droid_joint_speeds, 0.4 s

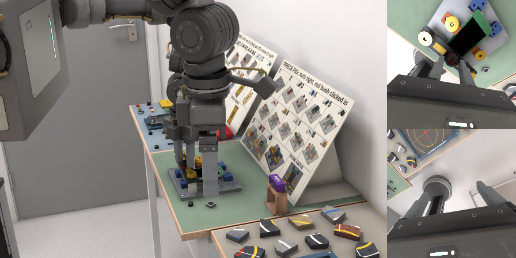R joints -38 141 31 110 -58 29 148, 487 -385 342, 0 0 -100, 0 -100 0, 110. L joints 86 26 -114 117 -68 -15 44, 412 187 74, 0 0 -100, 71 -70 0, 34. Torso joints 823. Base. Camera 495 -1078 699, -4 92 -39, 100 2 -5

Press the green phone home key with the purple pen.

[0.00, 0.00, 0.00, -0.01, 0.00, 0.00, -0.01, 0.00, 0.16, -0.09, 0.09, -0.05, -0.10, 0.20, -0.05, 0.41, 0.000, 0.000, 0.000, 0.000]
